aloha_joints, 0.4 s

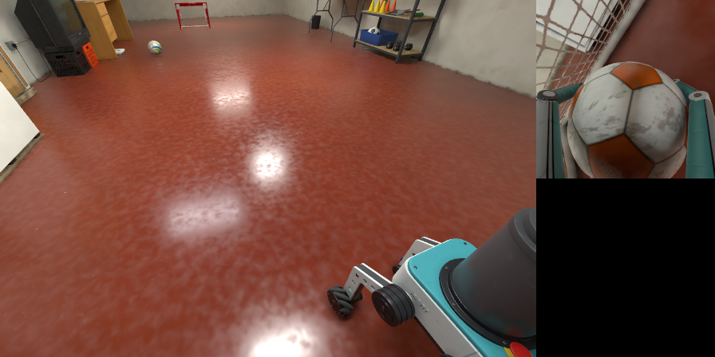R joints 45 13 -62 30 -88 -15 -39, 663 -127 54, 67 9 -73, -72 -11 -68, 127, tips 0 -70 200, 60 35 199, -60 35 200. Torso joints 39. Base. Camera 3 -547 962, -70 27 -67, 37 93 -1
[0.787, 0.233, -1.082, 0.522, -1.532, -0.268, -0.675, 0.73, 0.000, -0.070, 0.200, 0.060, 0.035, 0.199, -0.060, 0.035, 0.200, 0.039, 0.000, 0.000, 0.000]

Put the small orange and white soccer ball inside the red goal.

[0.853, 0.202, -1.175, 0.406, -1.646, -0.253, -0.460, 0.64, -0.001, -0.050, 0.201, 0.026, 0.021, 0.201, -0.024, 0.019, 0.202, 0.039, 0.000, 0.000, 0.000]
